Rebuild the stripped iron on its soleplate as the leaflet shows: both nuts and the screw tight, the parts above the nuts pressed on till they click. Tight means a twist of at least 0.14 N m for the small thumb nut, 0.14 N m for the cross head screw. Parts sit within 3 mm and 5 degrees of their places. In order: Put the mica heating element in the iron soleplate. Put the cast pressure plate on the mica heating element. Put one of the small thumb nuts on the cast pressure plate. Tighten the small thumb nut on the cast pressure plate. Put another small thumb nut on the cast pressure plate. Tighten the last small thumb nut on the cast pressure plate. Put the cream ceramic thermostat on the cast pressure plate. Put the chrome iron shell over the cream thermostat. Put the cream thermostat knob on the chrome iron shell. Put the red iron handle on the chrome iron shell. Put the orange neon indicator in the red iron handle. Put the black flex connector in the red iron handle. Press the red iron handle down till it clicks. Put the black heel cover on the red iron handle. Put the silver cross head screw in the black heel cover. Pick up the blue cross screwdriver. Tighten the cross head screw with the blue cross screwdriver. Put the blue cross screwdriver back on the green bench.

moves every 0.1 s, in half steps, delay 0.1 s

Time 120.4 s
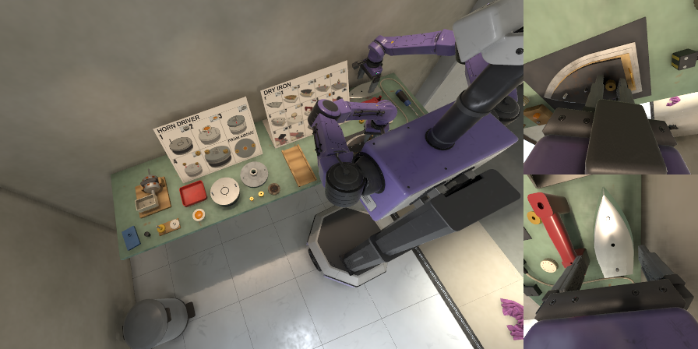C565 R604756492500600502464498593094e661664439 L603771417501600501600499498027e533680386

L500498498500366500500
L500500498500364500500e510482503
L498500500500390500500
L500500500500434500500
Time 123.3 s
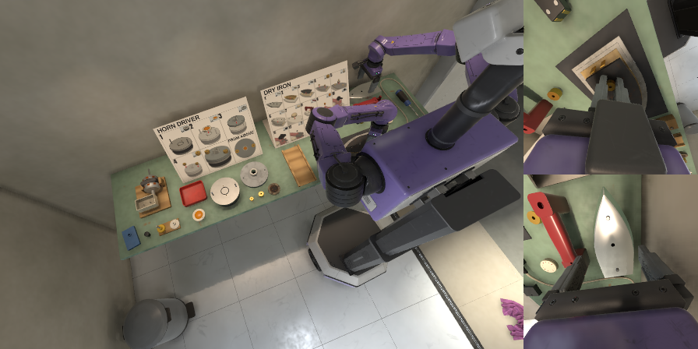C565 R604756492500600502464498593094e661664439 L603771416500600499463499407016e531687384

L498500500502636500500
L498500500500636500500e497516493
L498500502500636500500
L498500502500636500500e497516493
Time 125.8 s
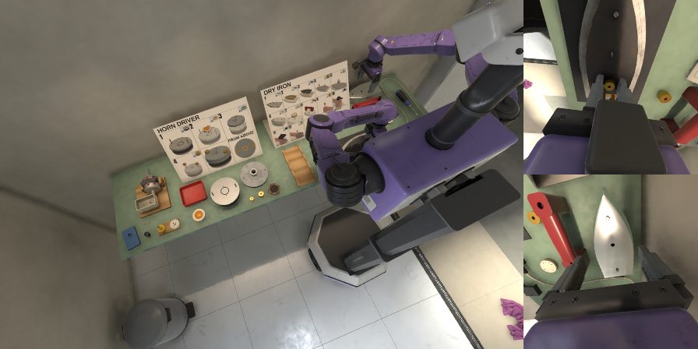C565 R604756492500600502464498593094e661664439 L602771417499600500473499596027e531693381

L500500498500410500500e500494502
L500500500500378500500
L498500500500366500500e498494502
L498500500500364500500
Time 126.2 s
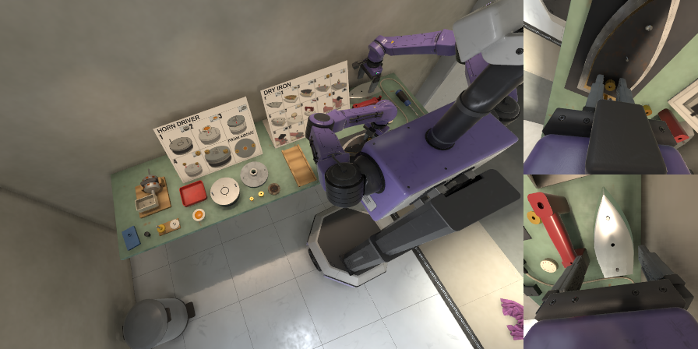C565 R604756492500600502464498593094e661664439 L602771417499600500427499569027e531692382

L500500498500364500500e500494502
L500500500500364500500
L500500500500364500500e501492504
L500498502500364500500e501490504
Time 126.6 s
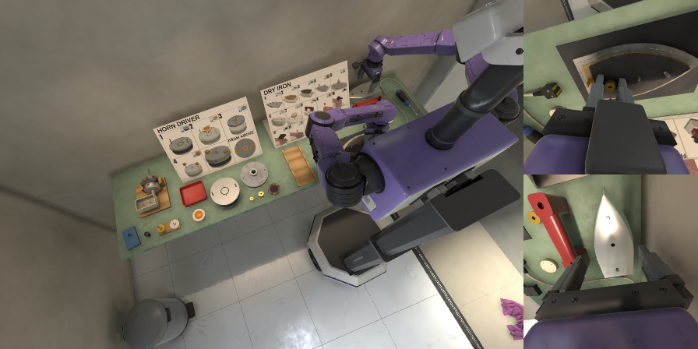C565 R604756492500600502464498593094e661664439 L602771416500600499400500502027e531690382

L500498500500364500500
L500498500500364500500e503488505
L500500498500364500500
L500500498500364500500e505490505
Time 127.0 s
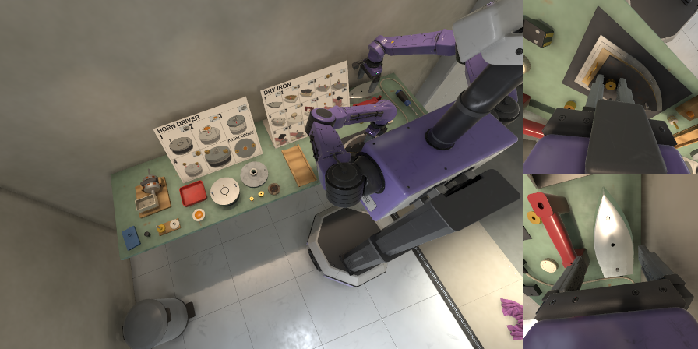C565 R604756492500600502464498593094e661664439 L603771416500600499440500420027e531688383

L500500500500364500500
L500500500500364500500e504490503
L500500500500364500500
L500500500498364500500e504490503
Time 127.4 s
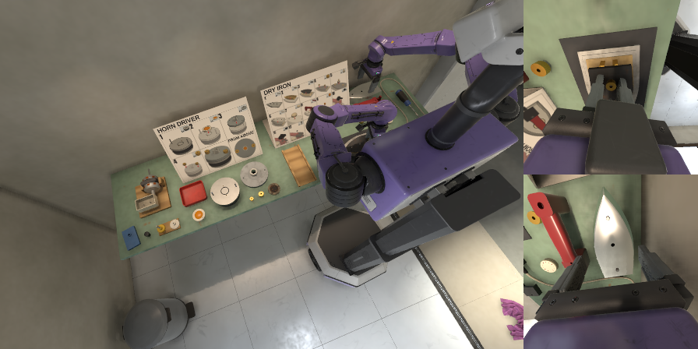C565 R604756492500600502464498593094e661664439 L603771417500600500509500400027e532685384

L500500500498364500500
L498500500500364500500e503486505
L500500500500366500500
L500500500500366500500e502484502
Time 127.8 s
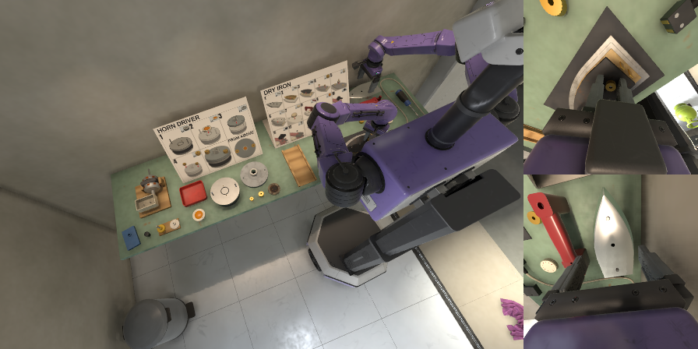C565 R604756492500600502464498593094e661664439 L603771417501600500580499440027e533683385

L500498500500364500500
L500498498500364500500e504482503
L500500500500364500500
L500500498500364498500e509482505
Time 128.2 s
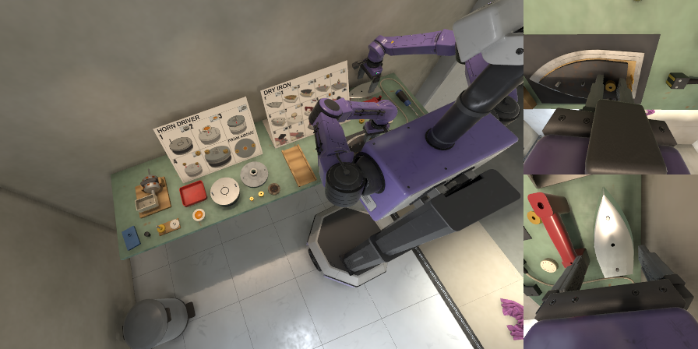C565 R604756492500600502464498593094e661664439 L603771418500600501596500529027e534679386

L500500500500372500500
L500500498500410500500
Le502494500
hold
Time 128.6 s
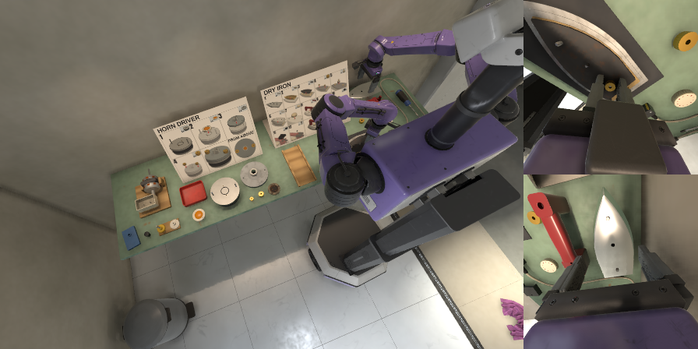C565 R604756492500600502464498593094e661664439 L602771417500600501555499583027e536675387

hold
hold
L498500500500500500473
hold
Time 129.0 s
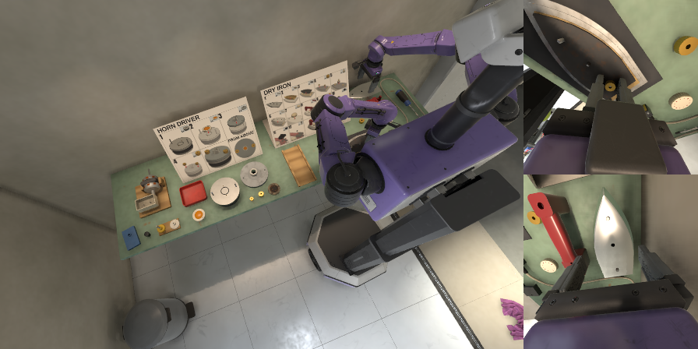C565 R604756492500600502464498593094e661664439 L602771417500600501554499584027e536676387

L500500500
hold
L500500500500526500500
L500500500500570500500e492512497
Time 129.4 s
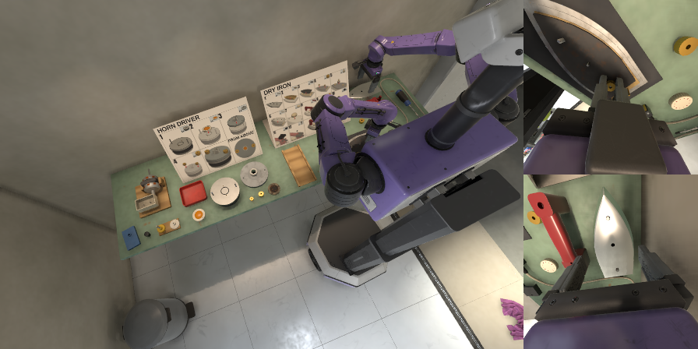C565 R604756492500600502464498593094e661664439 L602771417500600501554499584016e536676387

L500500500500610500500
L500500500500630500500e487524494
L500500500500634500500
L500498500500636500500e489524494
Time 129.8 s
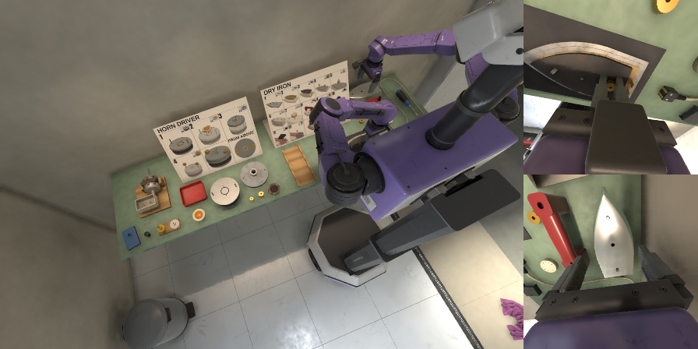C565 R604756492500600502464498593094e661664439 L603771418500600501590499544016e535678386

L500500500500636500500
L498500500500636500500e491522495
L498500500500636500500e491520495
L498500500500636500500
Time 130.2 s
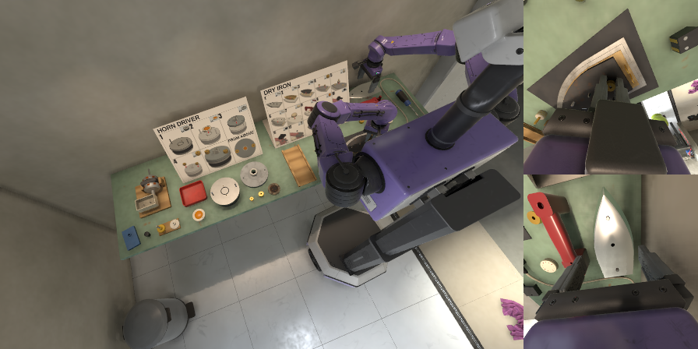C565 R604756492500600502464498593094e661664439 L603771417501600500593499463016e533682385

L498500500500636500500e495518495
L498500500500636500500e493520493
L498500500500636500500
L498500500500636500500e497516495
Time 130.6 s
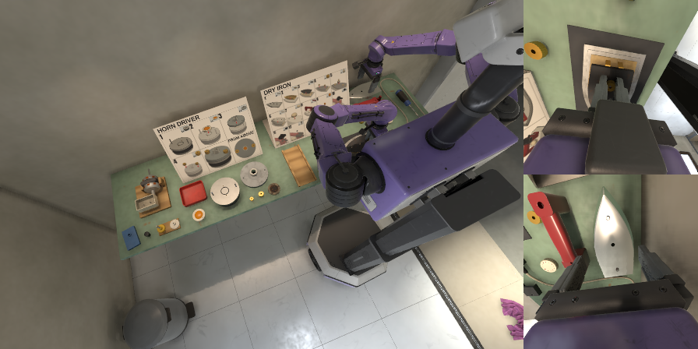C565 R605756492500600502464498593094e661664439 L603771417501600499524499403016e532685384

L498500500500636500500
L498500502502636500500e495516495
L498500502502636500500
L498500502502634500500e497516493
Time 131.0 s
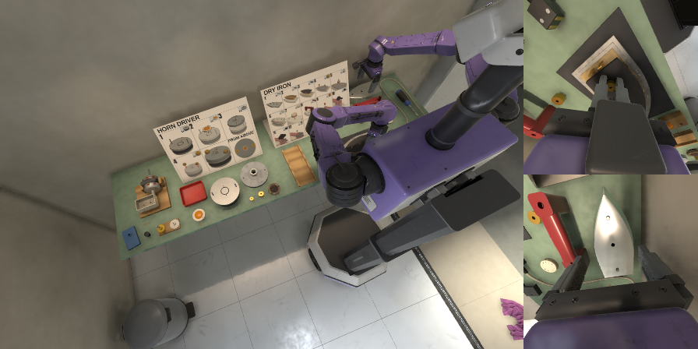C565 R604756492500600502464498593094e661664439 L603771416500600499453499412016e531687383

L498500502502636500500
L498500502502636500500e495516493
L498500502500636500500
L498500502500636500500e497514495
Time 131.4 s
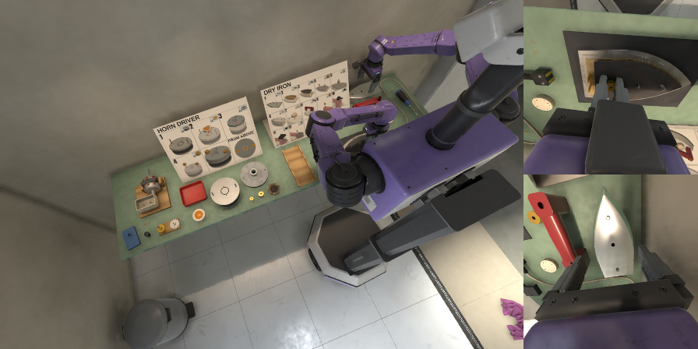C565 R604756492500600502464498593094e661664439 L602771416500600500401499486016e531690382

L498500502500636500500
L500500502502636500500e497514493
L500500502502636500500
L500500502500636500500e499512494
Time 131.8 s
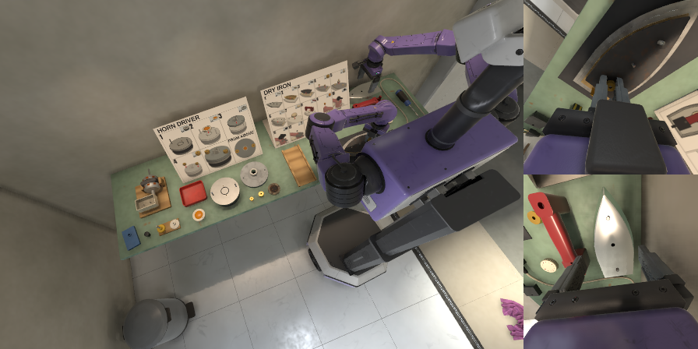C565 R604756492500600502464498593094e661664439 L602771416499600500417499556016e531692382

L500500502500610500500
L500500502500566500500
hold
hold
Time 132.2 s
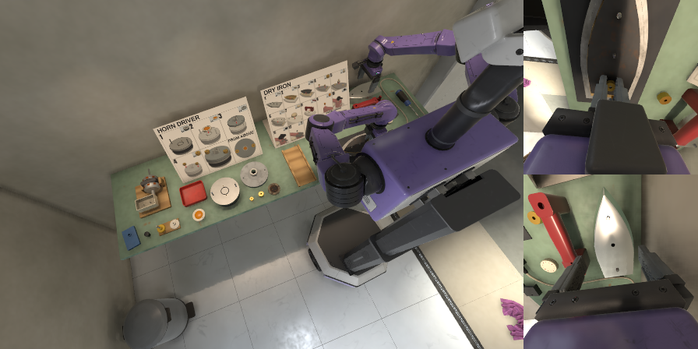C565 R604756492500600502464498593094e661664439 L602771417499600501472499596016e531693381

hold
L500498500500500500515
L500498500500498500511
hold
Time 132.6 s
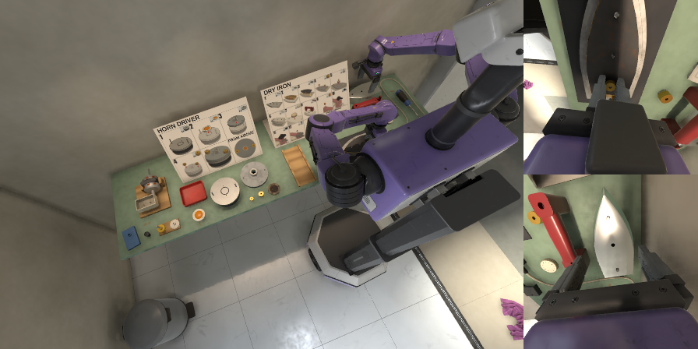C565 R604756492500600502464498593094e661664439 L602771417499600501474499596020e530693381

L500500500
L500500500500492500500
L500500500500454500500e500500500
L500502498500410500500
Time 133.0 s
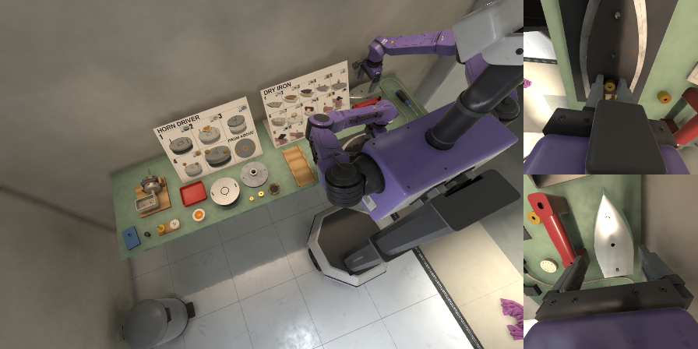C565 R604756492500600502464498593094e661664439 L602771417499600501472499596027e530693381

L500502500500378500500e500494502
L500500500500366500500e502494502
L500498500500364500500
L500498498500364500500e500494502
